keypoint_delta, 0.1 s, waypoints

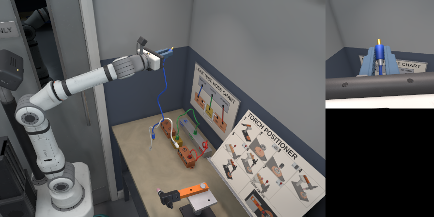R 38 465 963, 73 3 68, 68 0 -73, 15. Camera 1975, 2 62 78, 100 -4 0

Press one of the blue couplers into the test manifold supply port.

R501483497510509489490509510
